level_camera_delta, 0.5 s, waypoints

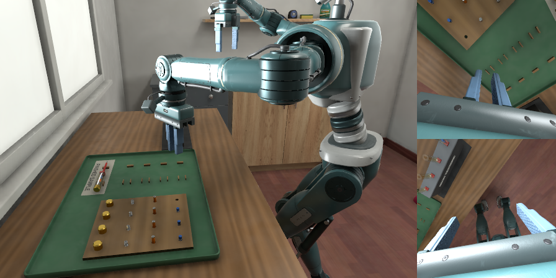R 71 110 1210, 0 100 0, 55 0 84, 110. L -89 323 736, 0 100 0, -67 0 74, 20. Base. Camera 442, 0 38 93, 100 0 0

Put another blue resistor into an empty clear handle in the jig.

R500500500 L514563373500500500499 B500500500
